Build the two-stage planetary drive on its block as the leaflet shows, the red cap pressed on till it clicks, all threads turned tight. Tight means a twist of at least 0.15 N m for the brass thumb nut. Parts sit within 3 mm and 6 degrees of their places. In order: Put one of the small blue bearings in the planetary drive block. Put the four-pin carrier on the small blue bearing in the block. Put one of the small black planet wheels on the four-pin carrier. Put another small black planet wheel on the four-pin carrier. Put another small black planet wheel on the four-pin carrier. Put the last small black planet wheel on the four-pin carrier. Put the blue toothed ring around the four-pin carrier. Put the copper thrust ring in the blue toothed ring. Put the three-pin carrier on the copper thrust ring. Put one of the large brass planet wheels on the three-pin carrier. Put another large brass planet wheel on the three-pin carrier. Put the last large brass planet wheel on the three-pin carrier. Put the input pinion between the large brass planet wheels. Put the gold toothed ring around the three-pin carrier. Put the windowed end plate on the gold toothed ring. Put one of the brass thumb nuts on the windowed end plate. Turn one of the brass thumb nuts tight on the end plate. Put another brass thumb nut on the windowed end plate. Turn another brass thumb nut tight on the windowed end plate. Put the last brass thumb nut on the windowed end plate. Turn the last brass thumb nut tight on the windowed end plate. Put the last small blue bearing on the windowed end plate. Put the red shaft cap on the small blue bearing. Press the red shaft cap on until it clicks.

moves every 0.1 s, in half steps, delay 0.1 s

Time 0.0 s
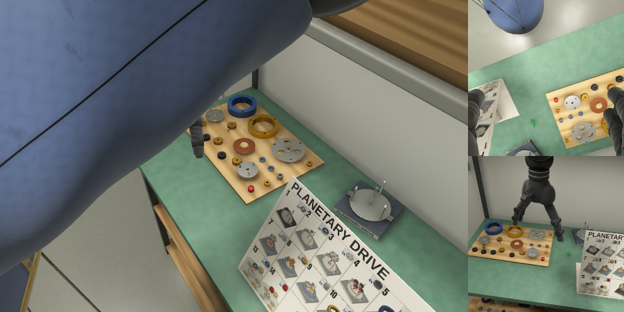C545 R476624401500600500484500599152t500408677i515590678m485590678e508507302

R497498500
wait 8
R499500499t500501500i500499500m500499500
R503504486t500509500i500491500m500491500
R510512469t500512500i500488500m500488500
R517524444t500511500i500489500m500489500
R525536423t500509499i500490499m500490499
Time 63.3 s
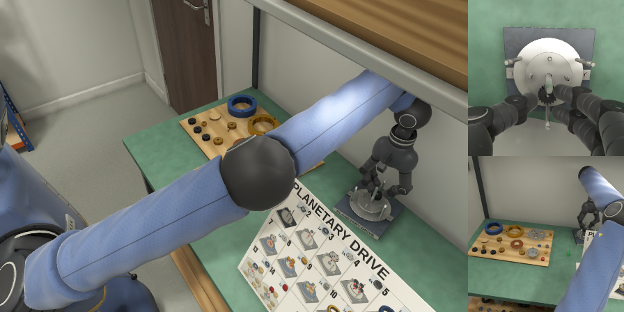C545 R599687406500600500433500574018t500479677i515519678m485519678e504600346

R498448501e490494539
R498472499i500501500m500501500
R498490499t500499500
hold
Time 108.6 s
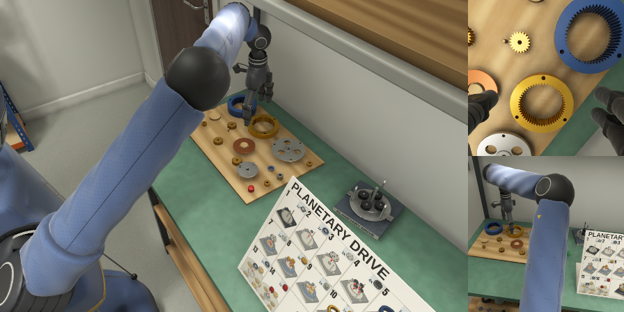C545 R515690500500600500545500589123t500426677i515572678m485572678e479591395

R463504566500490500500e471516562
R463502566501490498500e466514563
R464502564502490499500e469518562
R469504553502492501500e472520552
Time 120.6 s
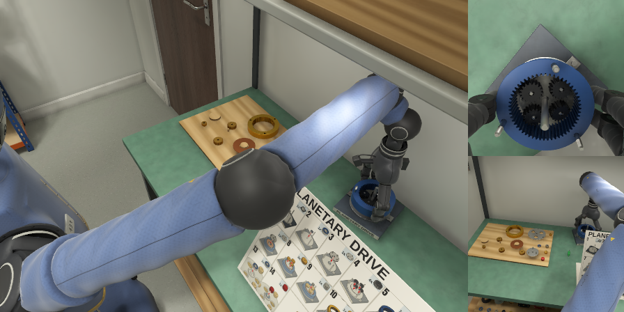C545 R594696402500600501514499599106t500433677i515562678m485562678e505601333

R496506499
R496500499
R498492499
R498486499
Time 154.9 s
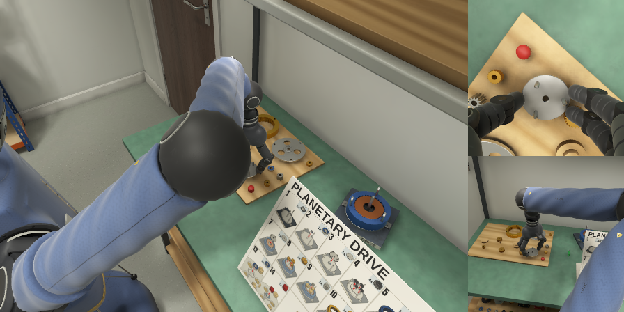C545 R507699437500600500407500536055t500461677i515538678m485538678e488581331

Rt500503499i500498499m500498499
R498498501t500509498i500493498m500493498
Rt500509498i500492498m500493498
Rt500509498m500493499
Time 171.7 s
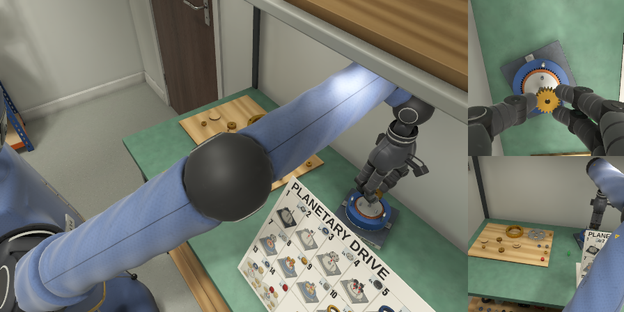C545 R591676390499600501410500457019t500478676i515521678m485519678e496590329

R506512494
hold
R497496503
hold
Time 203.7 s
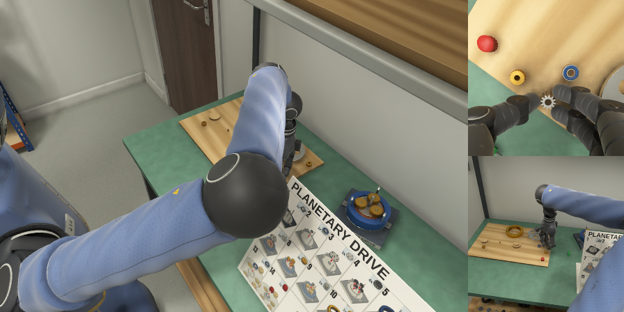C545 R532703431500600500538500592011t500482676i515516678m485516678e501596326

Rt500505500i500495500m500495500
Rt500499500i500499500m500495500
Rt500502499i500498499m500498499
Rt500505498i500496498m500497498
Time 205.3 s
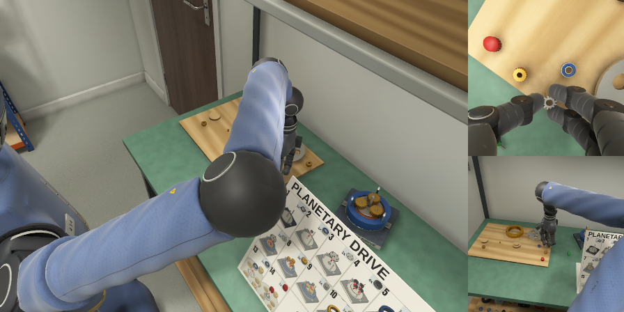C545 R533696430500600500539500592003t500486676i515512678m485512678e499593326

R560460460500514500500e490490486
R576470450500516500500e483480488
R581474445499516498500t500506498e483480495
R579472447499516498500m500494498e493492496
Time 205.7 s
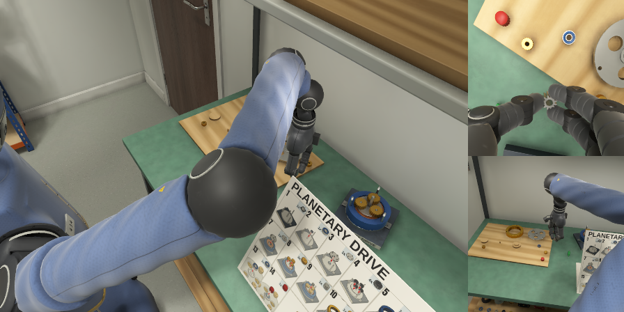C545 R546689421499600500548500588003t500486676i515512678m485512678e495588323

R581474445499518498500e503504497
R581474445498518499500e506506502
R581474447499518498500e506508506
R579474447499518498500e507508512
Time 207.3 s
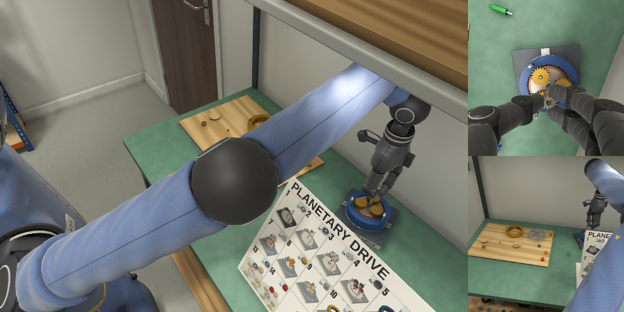C545 R588677394500600500572500570003t500486676i515512678m485512678e497591328

R498502499500482500500
R498504501500484500500
hold
hold
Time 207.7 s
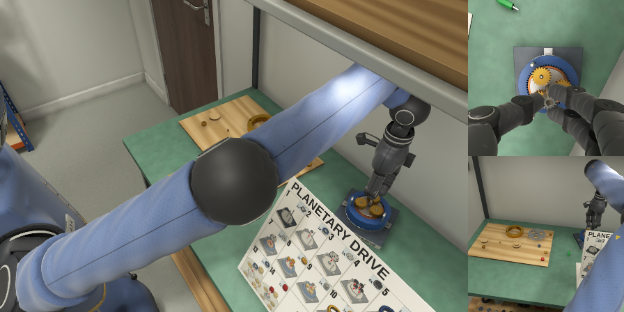C545 R588679394500600500563500578003t500486676i515512678m485512678e497591328

hold
R498498501
R498498501
hold
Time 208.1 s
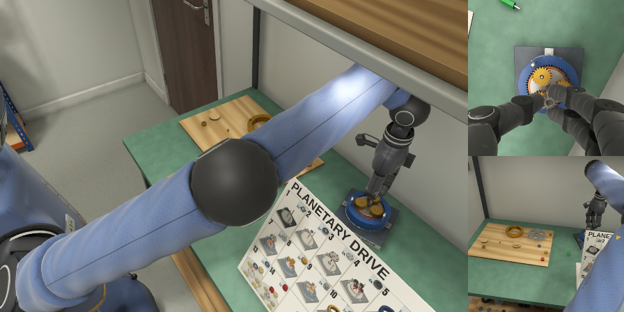C545 R589679394500600500563500578003t500486676i515512678m485512678e497591328

R498498501
R498502501
R496506501
R496508501
R498506501
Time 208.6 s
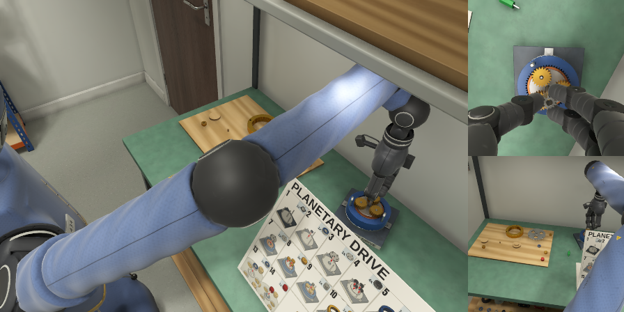C545 R588680394500600500563500578003t500486676i515512678m485512678e498592328

hold
hold
hold
R496508499
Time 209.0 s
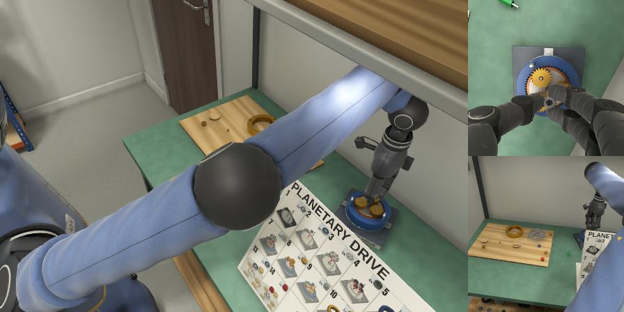C545 R589681394500600500563500578003t500486676i515512678m485512678e498592328

R496520501
R498528501
R498528501e511514497
R498522501t500505498i500496499m500496499
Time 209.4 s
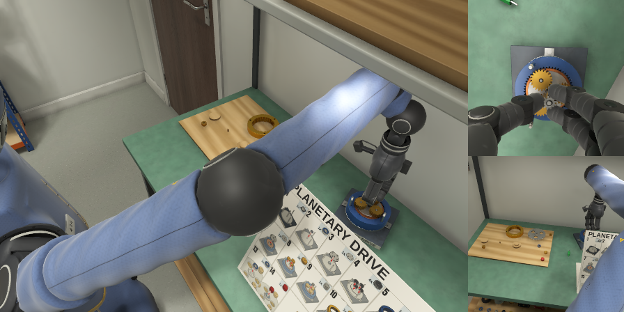C545 R589686394500600500563500578003t500486676i515512678m485512678e500594326

R496512501i500497499m500497499
hold
Ri500496499
R498498501
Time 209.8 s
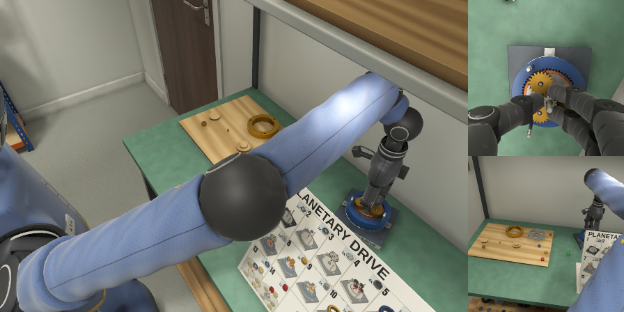C545 R588689394500600500563500578003t500486676i515512678m485512678e500595325

Rt500506497i500496498m500495498
Rt500505498i500497499m500496499
Rt500502500i500499500m500499500
Rt500499500i500501500m500501500
Rt500498500i500503500m500503500
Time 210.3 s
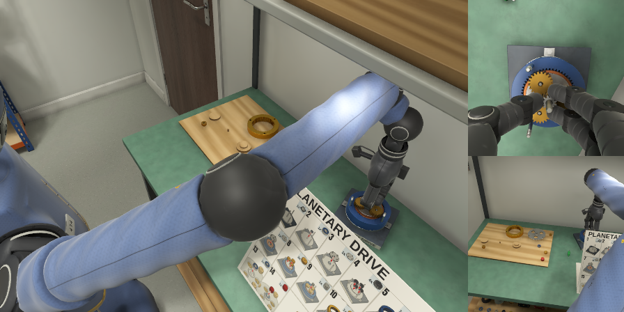C545 R588689394500600500563500578004t500485677i515512678m485512678e500595325

Rt500497500i500504500m500504500
Rt500496499i500505500m500505500
Rt500496500i500505501m500506501
Ri500506501m500506501
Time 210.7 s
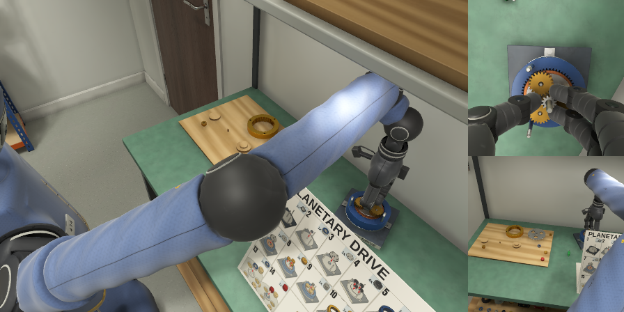C545 R588689394500600500563500578010t500481676i515514677m485514677e500595325

R498496501t500499500m500506501
R498480501i500506501
R498462501t500501500m500505501
R498448501i500502501m500502501
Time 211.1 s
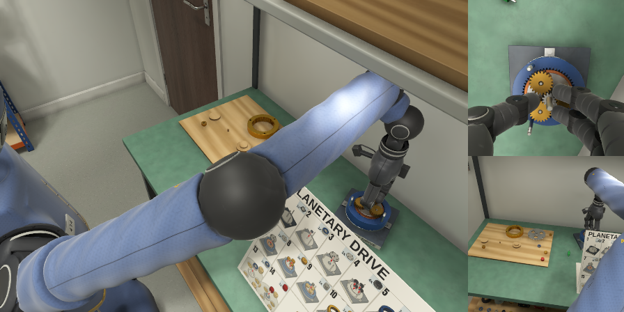C545 R589685394500600500563500578016t500480676i515519678m485520678e499593326

R496450499t500500501i500499500m500499500
R498468499t500499500
hold
R498498501
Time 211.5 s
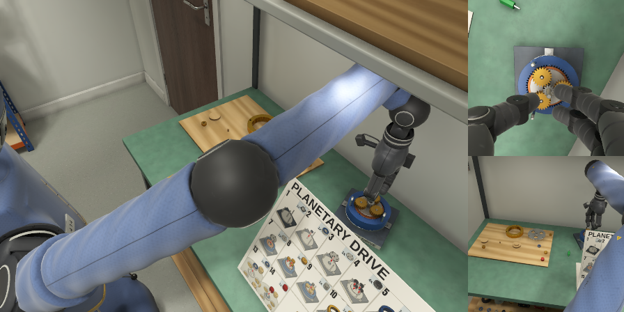C545 R589679394500600500563500578016t500480676i515519678m485519678e498591328

hold
R495496503t500495500i500504500m500504500
R487498515500498500500t500487500i500513500m500513500
R479500529t500479500i500521500m500521500
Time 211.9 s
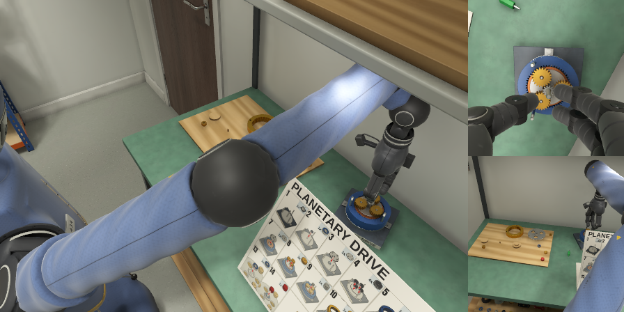C545 R588679395500600500563500578024t500475676i515522678m485522678e498591328

R471502539498496499500t500475500i500526500m500526500e500500515
R468504545500496500500t500473500i500528500m500528500e499498516
R464502550500494500500t500473500i500528500m500528500
R464502550t500473500i500528500m500527500
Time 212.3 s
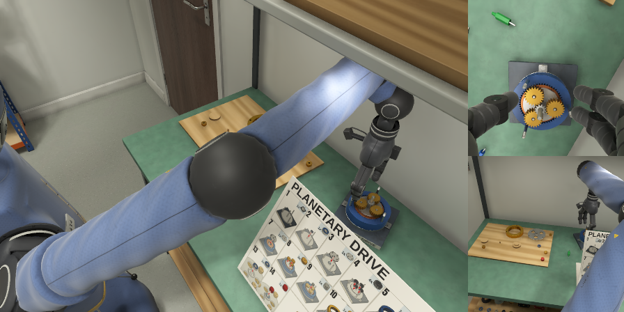C545 R582680404500600500560500580087t500444677i515554679m485554679e497590331

R464502550500496500500
R465504548502496501500
R465504548502494501500i500503499
R465504548e502502521
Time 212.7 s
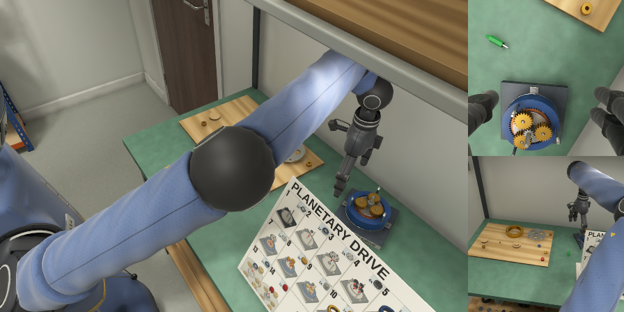C545 R575682414500600500557500582123t500426677i515572678m485572678e497590334

R464504550500496500500
R464504550500494500500
R465504548
R465504548500496500500
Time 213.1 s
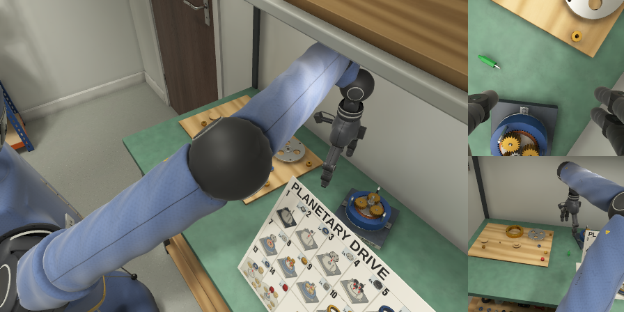C545 R568683424500600500555500584123t500426677i515572678m485572678e496589339

R466504548500496500500
R464502550502494501500e501502525
R464502550e499502525
R464502550501496498500
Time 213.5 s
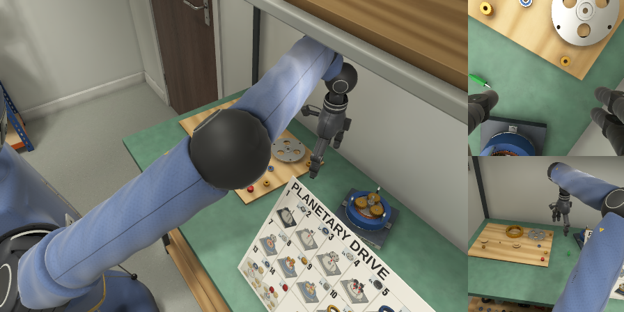C545 R561684434500600500552500585123t500426677i515572678m485572678e496589344

R465504548500494500500
R465504548
R466504548502496501500
R466504550500494500500e496504532
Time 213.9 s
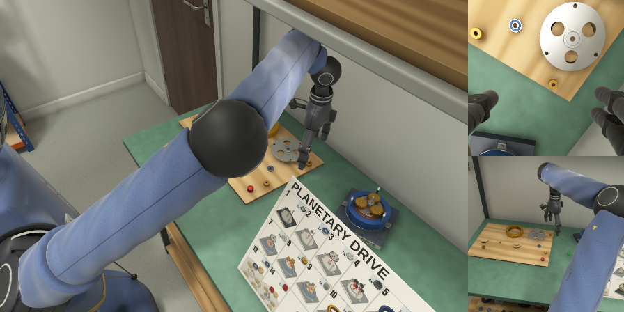C545 R554686444500600500549500587123t500426677i515572678m485572678e495590350

R465504548500494500500
R462502549500496500500
R465504548502496501500
R466504548502496501500
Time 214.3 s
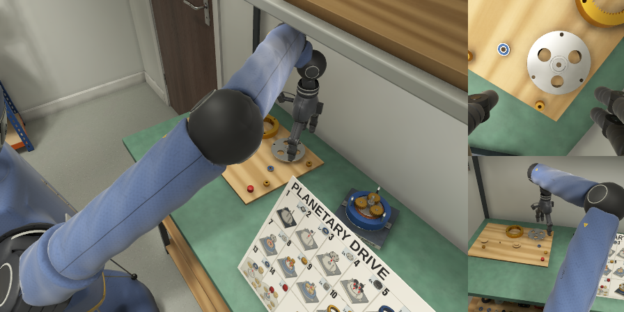C545 R547687454500600500546500589123t500426677i515572678m485572678e494590356

R466504550500496500500e495506538
R464504550500496500500e492504539
R464504550500494500500
R465504548
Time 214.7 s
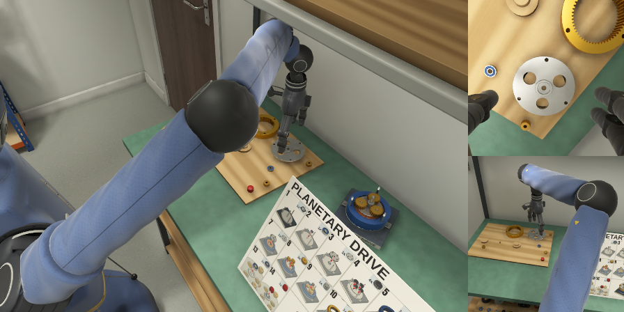C545 R540689465500600500543500590123t500426677i515572678m485572678e492590364

R465504548500496500500
R465504548501494498500
R465504548e493506538
R465504548502496501500e492506539
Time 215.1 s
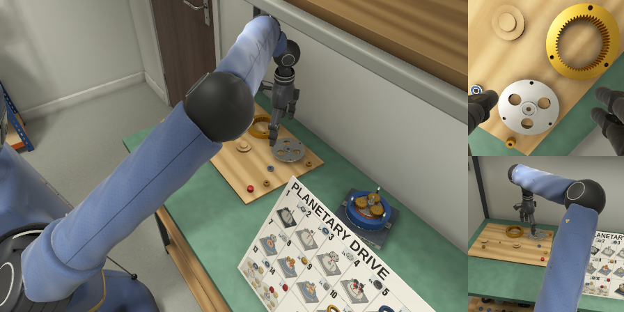C545 R533690475500600500540500592123t500426677i515572678m485572678e491591372

R464504550502496501500
R465504548500494500500
R464504550500494500500
R466504548500496500500
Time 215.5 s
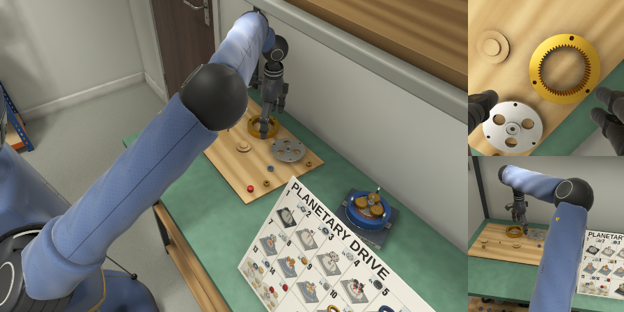C545 R526691485500600500536500593123t500426677i515572678m485572678e488592380

R470504543500496500500
R475500534
R483498520
hold
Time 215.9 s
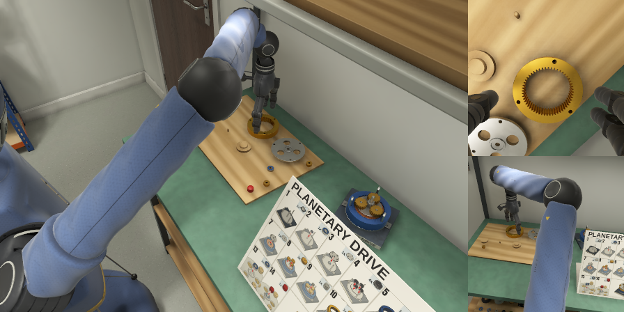C545 R522692492500600499535501594123t500426677i515572678m485572678e486593387

hold
hold
R501512498e506508500
R502526499e513514500
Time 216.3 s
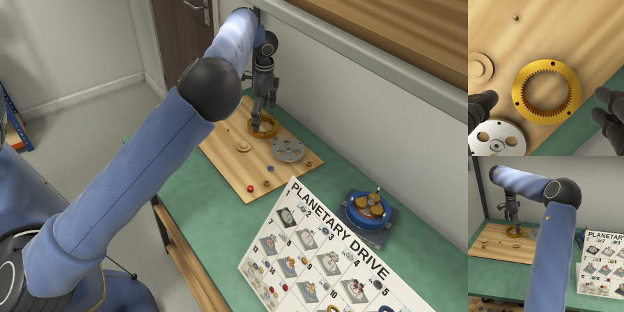C545 R522693492500600500535500594123t500426677i515572678m485572678e487594386

R504538499e518522501
R502540501e520526502
R498534499e518524501
R496522501e511516499
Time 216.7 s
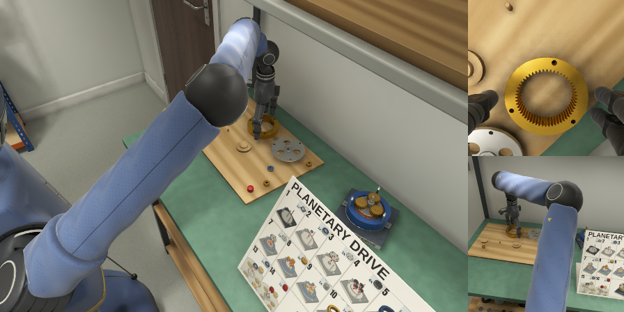C545 R523702492500600500535501594123t500426677i515572678m485572678e490597386

hold
hold
hold
R498498501500502500500t500508500i500494500m500496500
hold
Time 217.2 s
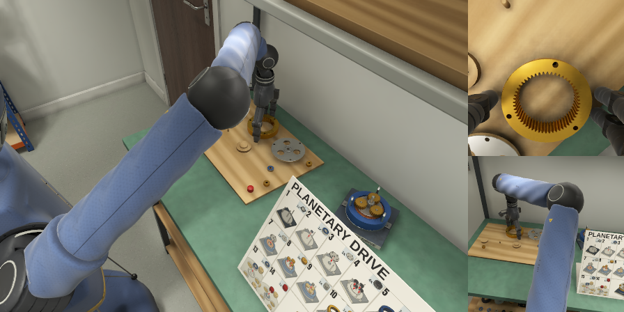C545 R523703492500600500535500594123t500426677i515572678m485572678e491598386

Rt500506500i500494500m500496500
Ri500494500m500496500
Rt500496500i500494500m500496500
Ri500494500m500496500
Ri500500501m500496500
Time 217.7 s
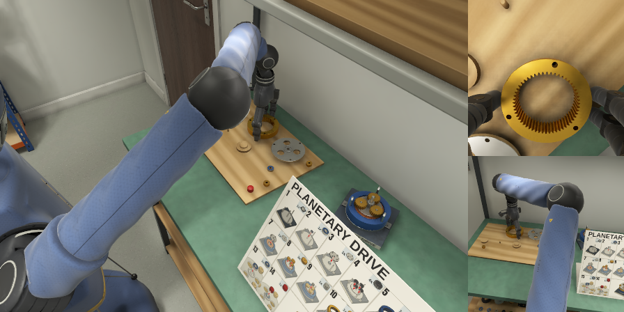C545 R523703492500600500535500593112t500431677i515564678m485566678e491598386

Rm500496500
Rt500499500m500496500
Rt500504500i500499500m500499500
Rt500513500i500491500m500493500
Rt500523500i500484500m500486500
Rt500528500i500480500m500480500
